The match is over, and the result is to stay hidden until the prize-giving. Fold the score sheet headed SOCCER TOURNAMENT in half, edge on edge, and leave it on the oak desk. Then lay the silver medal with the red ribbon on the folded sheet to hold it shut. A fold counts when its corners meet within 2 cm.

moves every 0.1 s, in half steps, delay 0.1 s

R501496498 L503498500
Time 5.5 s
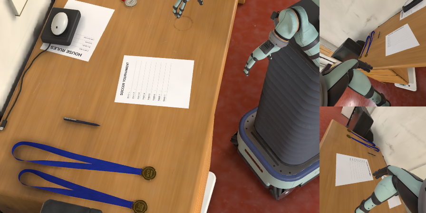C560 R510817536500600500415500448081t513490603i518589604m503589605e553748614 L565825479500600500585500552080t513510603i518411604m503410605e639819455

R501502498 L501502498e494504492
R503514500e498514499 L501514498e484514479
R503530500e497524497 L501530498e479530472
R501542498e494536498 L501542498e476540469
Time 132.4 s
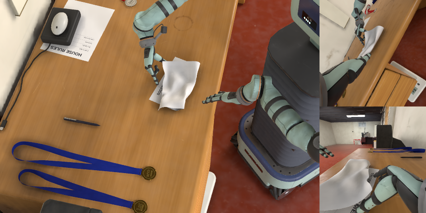C560 R483867502561571464450499414057t512492604i513587605m505536563e528815571 L544861453496599484591497459025t547413563i522379581m504371585e603799387

hold
L502498501
hold
L503496500
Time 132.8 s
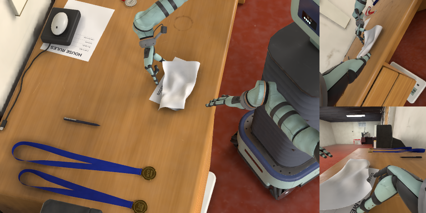C560 R483867502561571464450499414057t512492604i513587605m505536563e528815571 L544861453497599484591497459025t547413563i522379581m504371585e604799387

R505498497500498500500 L485488511493496499500
R505502494500494500500 L464474527484488497500
R501508496500494500500 L447468539480484496500
R501510498 L441466542478484495500
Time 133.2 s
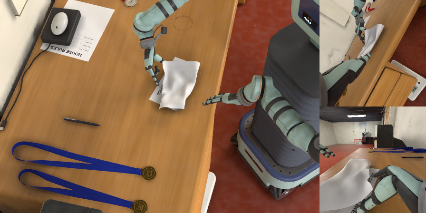C560 R483867501562571465451499413057t512492604i513587605m505536563e527815570 L540859455499598479593493463025t547413563i522379581m504371585e598797392

R503508500 L438474542481488495500e430472580
R503504500 L435488540487494494500
L435500534491496495500
R504500498 L436510533495498496500
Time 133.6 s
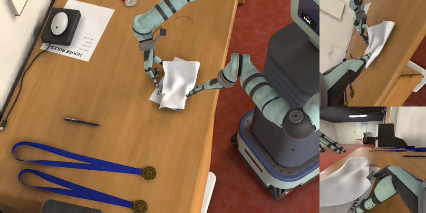C560 R483870501562570465452499412057t514492604i513587605m505536563e527815567 L526855464506594466595484473025t547413563i522379581m504371585e583793409

L450524526497498497500
Rt498500500 L470540514
L486546507
Rt497500500 L496540502502502501500
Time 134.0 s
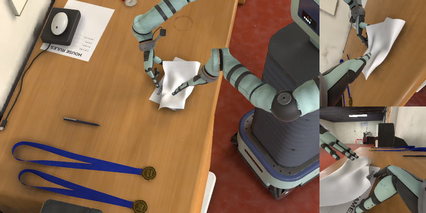C560 R483870501562570466452499412057t514491604i513586605m505536563e527816567 L515862470510592463595480476025t547413563i522379581m504371585e578797425

L497532500
L499526502
Rt496501500 L498516506502502504500
L495506512502504504500
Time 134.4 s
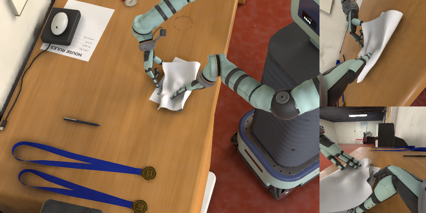C560 R483870501562571466452499412058t514491604i513586605m505536563e527816567 L514869470510593463595480475025t547413563i522379581m504371585e579800427

L493502515503506505500
L493502515503506505500
Rt496501500 L491502514505504504500
L491500514505504504500
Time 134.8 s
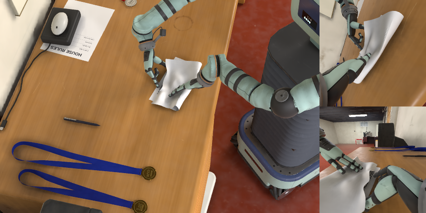C560 R483870501562571466452499412057t514491604i513586605m505536563e527815567 L512870474505594465594484471025t547413563i522379581m504371585e579802430

Rt495501500i499501500 L493500515503506505500
Ri499502499 L493500515503506505500
L491500514503506505500
L491500514503506505500
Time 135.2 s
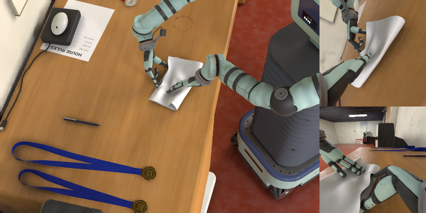C560 R483870501562570466452499412058t514491604i513587605m505536563e527815567 L509871477501595467594487467025t547413563i522379581m504371585e578802431

Rt495501500i500500501 L497500510
hold
Lm499500500
Rt497504501i501498501
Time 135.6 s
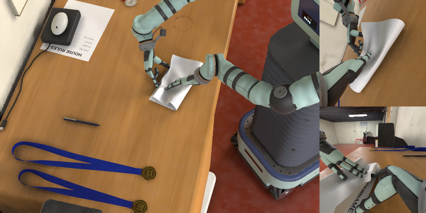C560 R483870501562570466452499412058t513491604i512588604m505536563e527815567 L508871479498595469593490465025t547413563i522379581m504371585e578803433

Rt499508502i501494502m500500498 Lm500501500
Rm500500497
Rt499506502i500497501
Rt498504501m500500497
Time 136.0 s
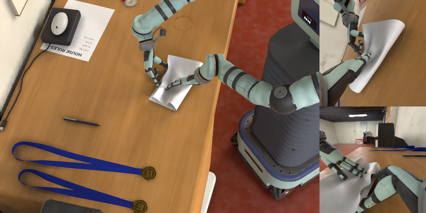C560 R483870501562570466452499412054t515493605i514584606m505536561e527815567 L508871479498595469593490465025t547413563i522379581m503372586e578803433

Ri499500500
Rt498502501i499501500
Rm500500501
hold
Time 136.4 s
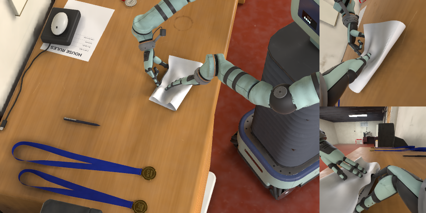C560 R483870501562571466452499412054t515494605i513584606m505536558e527816567 L508871479498595469593490465025t547413563i522379581m504372585e578803433

Rt498502500
R504498498i499501499m500500501 L503500500
R504496498m500500501 L503504500
R499492502m500500501
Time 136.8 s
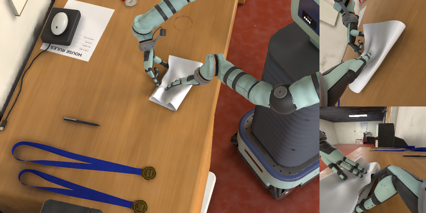C560 R483870501562570466452499412054t515493604i513583606m505536560e527816567 L508872479498595469593490465025t547413563i522379581m504372585e579803433

R493488505 L501500498
R485482508t499499500i500504499m500500502
R477476512502498501500t499497499i500505498 Lm500500501
R480462496507496511500e488486493
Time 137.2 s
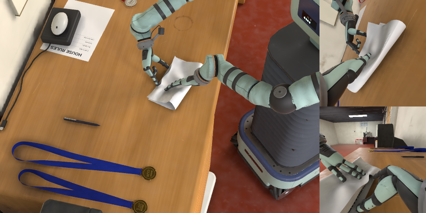C560 R480868502562571466453499412053t513494604i513583606m505536561e525813565 L508872479498595469593490465025t547413563i522379581m504371585e579803433

R491448474512494523500t500498500i500503499
R502448463515492528500
R516458459514490530500
R536474457512488529500
